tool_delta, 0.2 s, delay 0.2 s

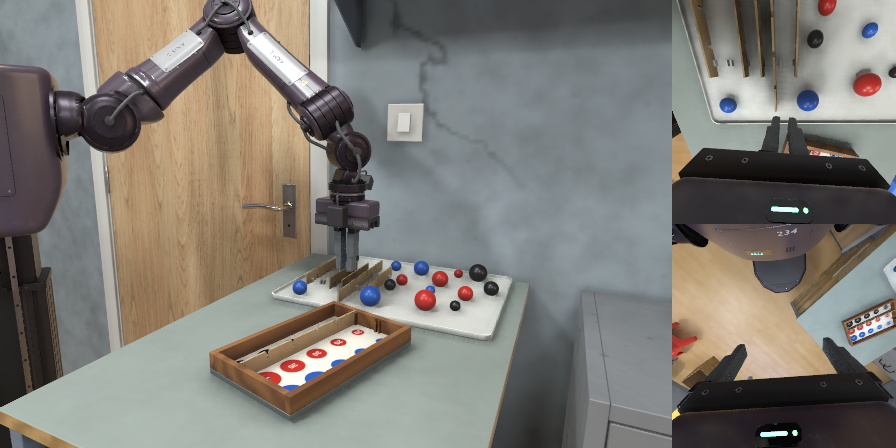R -493 -134 546, 0 100 0, 90 0 44, 110. L 21 252 831, -1 100 0, 85 0 -52, 11. Base. Camera 336, 0 21 98, 100 -1 0

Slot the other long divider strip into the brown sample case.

R500500500500500500500 L584481504500500492500 B500500500
